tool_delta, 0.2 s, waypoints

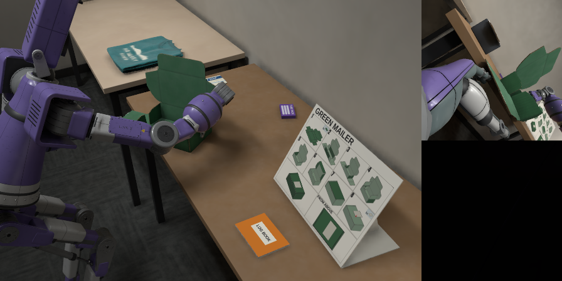R -110 1001 1485, -1 100 -1, -86 0 51, 3, tips 14 39 124, 20 56 125, 5 57 124, -13 57 122. L -472 1056 1664, 74 -14 -66, -66 0 -75, 96, tips 15 12 123, 21 -106 124, 4 -106 125, -12 -107 121. Base. Camera 1818, -4 57 82, 100 7 0

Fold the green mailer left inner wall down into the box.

R500500503500500500497t505534482i499477488m500492496r501495498 L500499506500500500500t500500500i500501500m500501500r500500500 B500500500
